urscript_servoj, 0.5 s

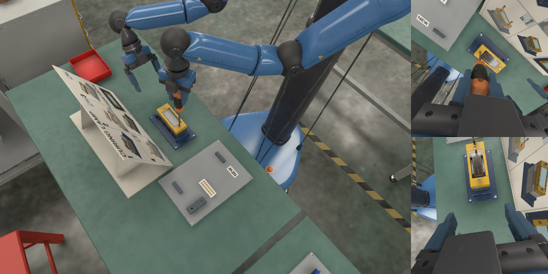R joints 26 21 67 32 -103 -112, 511 -294 953, 0 57 -82, 100 0 0, 92. L joints -35 34 75 0 -110 63, 523 -99 1075, 0 0 -100, 46 -89 0, 31. Torso joints 845. Base. Camera 844 347 1824, -35 -34 -88, -76 65 5
servoj([0.4453, 0.3628, 1.1744, 0.5591, -1.7949, -1.9574]) # right
rq_move(6) # right
servoj([-0.6158, 0.5927, 1.3127, 0.0012, -1.9112, 1.0980]) # left
rq_move(171) # left
set_torso([0.845])
set_base([0.000, 0.000, 0.0000])

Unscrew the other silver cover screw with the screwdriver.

servoj([0.4448, 0.3658, 1.1691, 0.5588, -1.7934, -1.9577]) # right
servoj([-0.6141, 0.5853, 1.3094, 0.0068, -1.8993, 1.6250]) # left
rq_move(254) # left
set_base([0.000, 0.000, -0.0002])
